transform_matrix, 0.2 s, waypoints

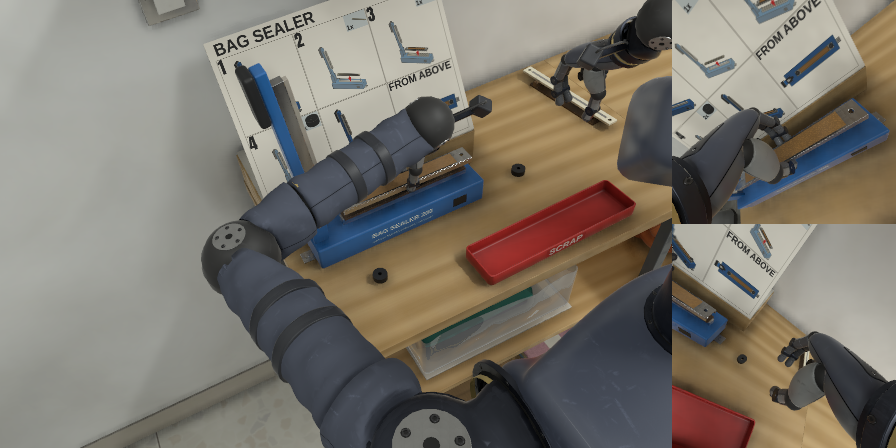R 512 -305 172, 0 0 -100, 100 1 0, 40, tips 15 20 124, 24 74 125, 7 74 125, -10 40 66, -21 39 60. L 576 -14 102, 0 0 -100, -100 -2 0, 27, tips 15 -24 124, 23 -66 125, 6 -66 125, -10 -43 56, -22 -42 51. Base. Camera -74 310 810, 64 -19 -74, -41 -90 -12
right matrix: -0.008 1.000 -0.003 0.512 1.000 0.008 0.003 -0.305 0.003 -0.003 -1.000 0.172; gripper: 0.040; thumb: 0.015 0.020 0.124; index: 0.024 0.074 0.125; middle: 0.007 0.074 0.125; ring: -0.010 0.040 0.066; little: -0.021 0.039 0.060
left matrix: 0.016 -1.000 -0.001 0.576 -1.000 -0.016 0.000 -0.014 0.000 0.001 -1.000 0.102; gripper: 0.027; thumb: 0.015 -0.024 0.124; index: 0.023 -0.066 0.125; middle: 0.006 -0.066 0.125; ring: -0.010 -0.043 0.056; little: -0.022 -0.042 0.051
base: 0.000 0.000 0.000

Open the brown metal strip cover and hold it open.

right matrix: -0.008 1.000 -0.003 0.512 1.000 0.008 0.003 -0.304 0.003 -0.003 -1.000 0.173; gripper: 0.039; thumb: 0.015 0.019 0.124; ring: -0.010 0.040 0.065
left matrix: 0.016 -1.000 -0.001 0.539 -1.000 -0.016 0.001 -0.010 -0.001 0.001 -1.000 0.109; gripper: 0.012; thumb: 0.016 -0.033 0.122; index: 0.023 -0.060 0.124; middle: 0.006 -0.063 0.124; little: -0.021 -0.041 0.052
